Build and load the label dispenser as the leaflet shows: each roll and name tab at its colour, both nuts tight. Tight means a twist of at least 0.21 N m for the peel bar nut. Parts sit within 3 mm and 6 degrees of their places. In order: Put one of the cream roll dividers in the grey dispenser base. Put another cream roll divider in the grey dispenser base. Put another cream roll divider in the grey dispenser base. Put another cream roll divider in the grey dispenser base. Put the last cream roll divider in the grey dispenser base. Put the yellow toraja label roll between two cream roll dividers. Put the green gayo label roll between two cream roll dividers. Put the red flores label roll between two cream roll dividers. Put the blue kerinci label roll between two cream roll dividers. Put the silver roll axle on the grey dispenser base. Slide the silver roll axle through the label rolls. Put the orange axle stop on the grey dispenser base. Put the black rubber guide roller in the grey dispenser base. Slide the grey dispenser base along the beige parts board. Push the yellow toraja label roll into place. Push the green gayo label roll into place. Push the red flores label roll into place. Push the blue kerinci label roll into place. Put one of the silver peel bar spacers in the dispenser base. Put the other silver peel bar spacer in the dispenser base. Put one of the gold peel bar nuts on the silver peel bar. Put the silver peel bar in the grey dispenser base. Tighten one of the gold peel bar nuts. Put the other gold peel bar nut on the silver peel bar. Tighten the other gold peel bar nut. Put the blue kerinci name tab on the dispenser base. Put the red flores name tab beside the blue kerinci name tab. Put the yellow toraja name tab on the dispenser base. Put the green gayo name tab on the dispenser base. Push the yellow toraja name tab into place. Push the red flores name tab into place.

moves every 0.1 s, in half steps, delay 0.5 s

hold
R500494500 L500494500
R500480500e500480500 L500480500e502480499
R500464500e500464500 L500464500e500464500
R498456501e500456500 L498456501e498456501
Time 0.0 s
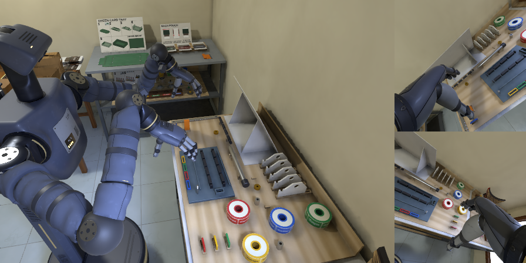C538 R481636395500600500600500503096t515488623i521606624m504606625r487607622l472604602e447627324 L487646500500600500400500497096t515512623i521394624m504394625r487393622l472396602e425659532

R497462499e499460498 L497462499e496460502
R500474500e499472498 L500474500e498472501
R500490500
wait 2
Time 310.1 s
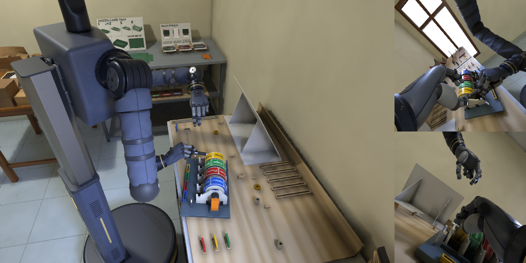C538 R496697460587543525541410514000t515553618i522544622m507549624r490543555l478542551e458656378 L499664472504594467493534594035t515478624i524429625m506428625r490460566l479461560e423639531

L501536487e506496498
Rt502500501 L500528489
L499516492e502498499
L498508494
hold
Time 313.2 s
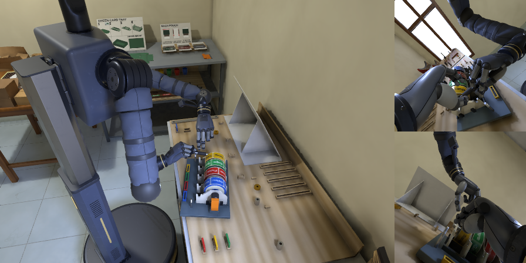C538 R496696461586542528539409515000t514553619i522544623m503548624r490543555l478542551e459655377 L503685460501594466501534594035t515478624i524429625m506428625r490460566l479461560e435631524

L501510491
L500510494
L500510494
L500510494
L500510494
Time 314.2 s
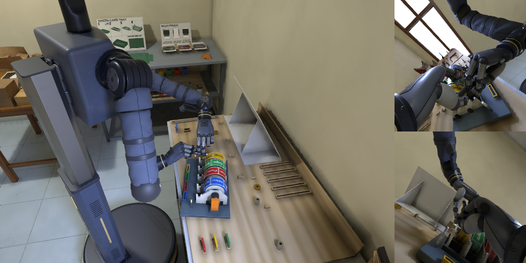C538 R496696461586542528539409515000t514553618i521543622m503548624r490543555l478542551e459656377 L504691458500594466503534594035t515478624i524429625m506428625r490460566l479461560e437631519

Rt499500500 Le504492500
Rm498490494
hold
hold
hold
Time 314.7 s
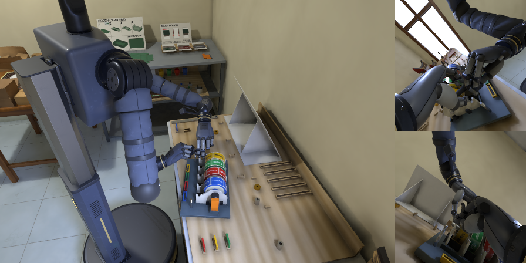C538 R496697460587543526540410515000t516554619i522544623m507549624r490543555l478542551e459656377 L503694457500594466503534594035t515478624i524429625m506428625r490460566l479461560e437632517

L502498499t500496500i500505500m500505500
L501498502
Lt500496500i500505500m500505500
Lt500496500i500505500m500505500
Lt500496500i500505500m500505500
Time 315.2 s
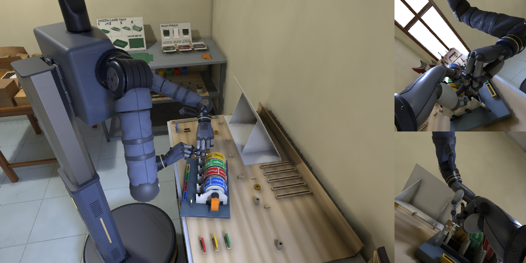C538 R496697460587543525540410514000t516554619i522544623m507549624r490543555l478542551e458656378 L503694457500594466503534594035t515478624i524429625m506428625r490460566l479461560e438631517

Lt500496500i500505500m500505500
Lt500496500i500505500m500505500
Lt500496500i500505500m501505500
Lt500496500i500501500m500501500
L500500500t500496500
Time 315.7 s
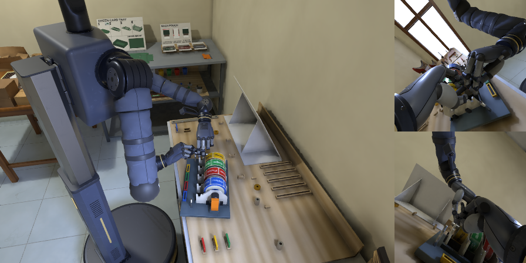C538 R496697460587543525541410514000t516554619i522544623m507549624r490543555l478542551e458656378 L503694457500594466503534594023t515473624i524436625m506435625r490460566l479461560e438631517

Rt499500500 Lt499500500i499502499m500502499
Lt501490497i498509498m500508497r500499498l500500499
Rm498489494 Lt502479492i498514495m499514494r500500497l500500497
Lt503471487i497517493m499517492r500500497
Lm499515492r500500497l501500497
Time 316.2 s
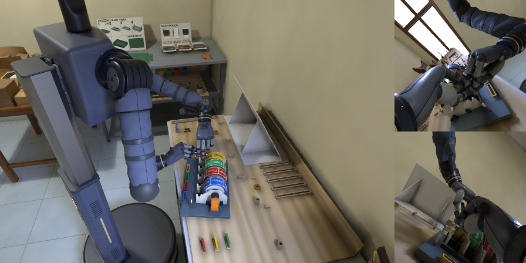C538 R496697460587543525541410514000t516554619i522544623m507549624r490543555l478542551e458656378 L504694457500594466503534594013t515467624i524440626m506439626r490460566l479461560e438631517

Lt503471487i497516494m499515493r500500497
Lr500500497l501500498
Lm499516492r500500497l500500498
hold
R500502500501496502500 Lr500499497l500500498
R499504503501492502500t499500500
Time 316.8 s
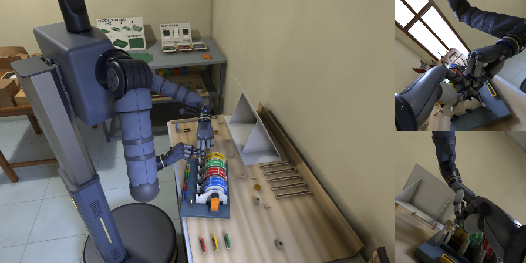C538 R496697460587543525541410514000t516553619i522543622m507549624r490543555l478542551e458656378 L504694457500594466503534594008t515465624i523442625m506442625r490460562l479461556e438631517

R497504503498490501500
R492504506498490501500 Lr499499499l500499499
R484500504
R482498503501496502500
Lm500515492r500499499l500499499
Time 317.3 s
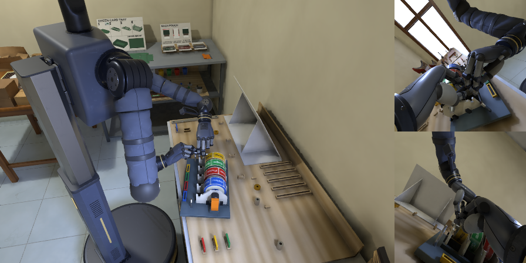C538 R496697460586543527540410515000t516553619i522543622m507549624r490543555l478542551e458655377 L503694457500594466503534594008t515465624i524442626m505442626r491460558l479461553e438631517

Rt501503499m498493497
hold
hold
R499500498500500500500
hold
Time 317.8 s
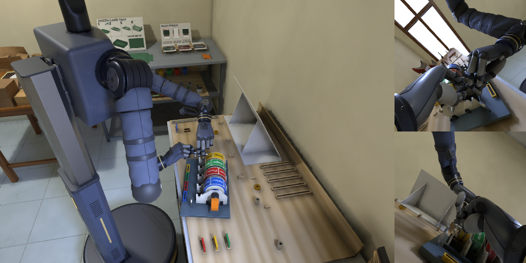C538 R493697461584543533539410517000t516553619i522543622m507548624r490543555l478542551e460655376 L503694457499594466503534594008t516465624i524442626m505442625r490459557l479460552e437631517

hold
R499500498
Rt501502500i500499500m500495498
Rt500501500m500499500
Rt500499500i500501500m500501500
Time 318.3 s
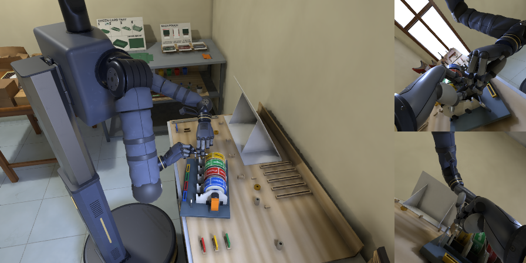C538 R493697462584543534539410518000t516554619i522544623m506549625r490543555l478542551e460654376 L503694457500594466503534594008t516465624i524442626m506442626r490458556l478459551e438631517

Rt500497500i500503500m500502499
Rt500495500i500504499m500504499 Lt501472488i496517493r500499499l500499500
Rt499489502i501509501m500510500r500499502l500499501
Rt499471506i502521503m500516500
Rt500455507i503529505m500530501r500499505l501498505
Rt501442505i503531505m500533501r500499505
Rt501465502i500528502m500528501r500499506l501499505 Lt503473488i498516493m499515493
Rt500476499i499529500m500524500r500499505l500500504
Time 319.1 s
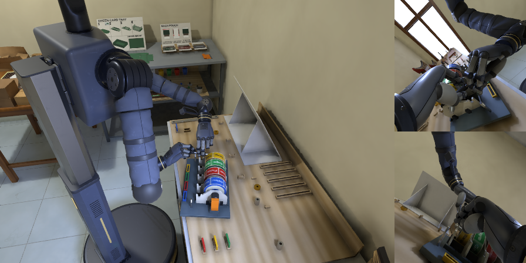C538 R493697461584543534539410518000t516554618i522545622m506551624r490543555l478542551e460654376 L503694457499594466503534594008t516465624i524442626m506442626r490458556l478459551e438631517

Rt501492501m500515501r500499504
Rt499497500l500500502
Ri500503499
hold
hold
